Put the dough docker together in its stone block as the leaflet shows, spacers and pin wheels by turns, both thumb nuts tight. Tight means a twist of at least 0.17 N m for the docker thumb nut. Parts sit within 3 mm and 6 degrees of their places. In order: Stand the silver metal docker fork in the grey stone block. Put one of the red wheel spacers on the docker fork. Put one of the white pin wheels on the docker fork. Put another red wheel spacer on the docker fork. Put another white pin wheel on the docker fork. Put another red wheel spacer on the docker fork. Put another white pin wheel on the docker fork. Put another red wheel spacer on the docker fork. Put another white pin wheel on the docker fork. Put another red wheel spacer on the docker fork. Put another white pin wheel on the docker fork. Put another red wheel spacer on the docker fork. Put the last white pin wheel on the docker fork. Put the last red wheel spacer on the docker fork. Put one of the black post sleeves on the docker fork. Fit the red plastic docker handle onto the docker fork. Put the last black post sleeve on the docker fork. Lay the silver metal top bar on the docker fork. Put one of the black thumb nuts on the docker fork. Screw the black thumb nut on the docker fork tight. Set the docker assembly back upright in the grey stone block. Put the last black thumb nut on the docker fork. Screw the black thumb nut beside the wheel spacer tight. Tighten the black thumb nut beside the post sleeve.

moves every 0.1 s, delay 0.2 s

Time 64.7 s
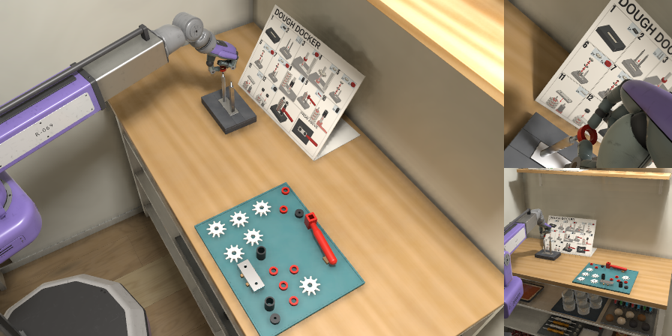C552 R474758543497600498586504550001t518531604i518563605m507532573r492529566l483531558e435708509

hold
R500499499
hold
hold
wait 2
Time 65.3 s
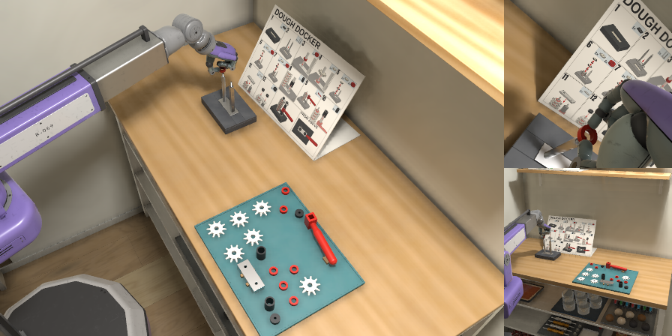C552 R474760544497600498586503550001t518531604i518563605m507532573r492529566l483531558e434710510

R500498497
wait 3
R500502499
R501505499
R501507499
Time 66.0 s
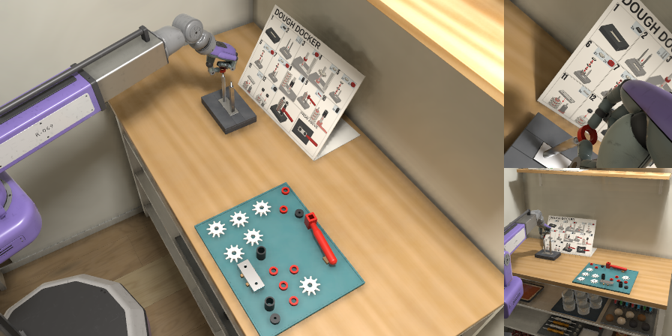C552 R474759544497600498586503550001t518531604i518563605m507532573r492529566l483531558e435709510

R501507498
R500507498
R499507499
R499504499
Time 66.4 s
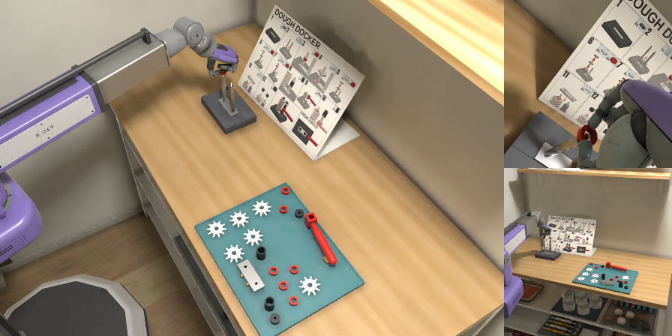C552 R474762544497600498586503550001t518531604i518563605m507532573r492529566l483531558e435712510

hold
hold
hold
R500501499
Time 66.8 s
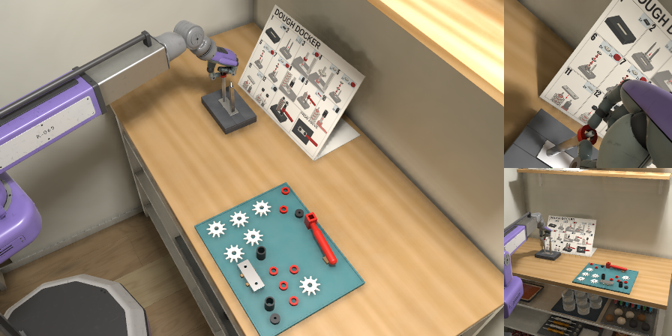C552 R474764544497600498586503550001t518531604i518563605m507532573r492529566l483531558e435714510

R500503499
R500503499
R500503498
R500503498
R500503499
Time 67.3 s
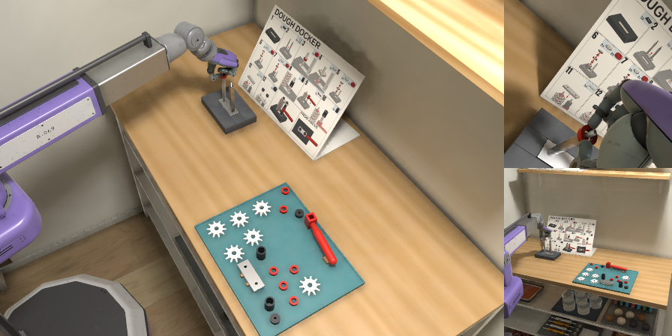C552 R474766544497600498586503550001t518531604i518563605m507532573r492529566l483531558e435715510

R500502499
hold
hold
hold
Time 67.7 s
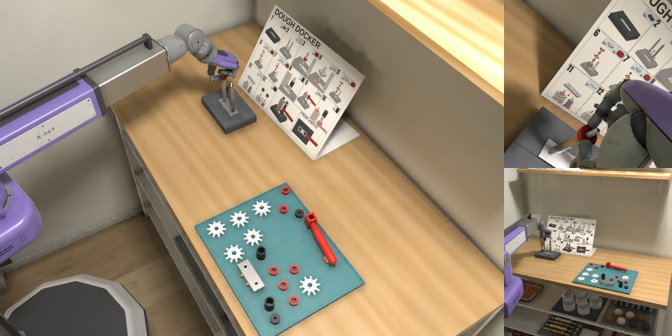C552 R474767543497600498586503550001t518531604i518563605m507532573r492529566l483531558e435716510

Rt500501500i501497499r500500499
Rt499500500i500501500r500500501
Rt500499500r499500500
Rr500500499
Rt500499500i499501500r500500499
